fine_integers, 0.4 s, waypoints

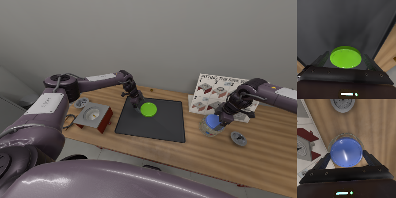R 506 -331 117, 0 0 -100, -98 18 0, 105. L 562 171 47, 0 -34 -94, 100 0 0, 110. Base. Camera 132 16 681, 62 14 -77, 22 -97 0
50554,-33118,11706,-20060,24120,9,10531,56201,17087,4662,20327,20284,-3581,11000,0,0,0

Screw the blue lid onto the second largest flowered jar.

50701,-33193,11296,-20065,24127,10,9593,56219,17077,4631,20329,20284,-3586,11000,-5,11,-3
